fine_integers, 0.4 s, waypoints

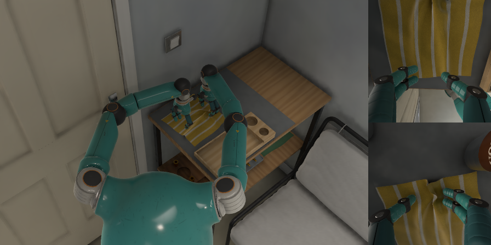R 670 -159 17, -2 -1 -100, -73 -68 2, 52, tips 0 -36 145, 12 34 146, -12 34 146. L 556 -48 50, 1 0 -100, -74 -68 0, 45, tips 0 32 146, 12 -30 147, -12 -31 147. Base. Camera -665 -126 1604, 62 4 -79, 6 -100 1
67026,-15866,1713,28610,-12522,-156,5235,0,-3555,14509,1151,3420,14603,-1152,3360,14624,55569,-4751,5018,-28737,12637,-81,4510,0,3169,14568,1152,-3042,14693,-1151,-3060,14682,0,0,0

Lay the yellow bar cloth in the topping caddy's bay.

67057,-15903,1447,28531,-12505,-207,910,0,-1229,14096,1152,1493,14351,-1152,1376,14353,55607,-4768,5023,-28735,12638,-78,4507,0,3180,14564,1152,-3054,14686,-1151,-3003,14719,3,0,-1
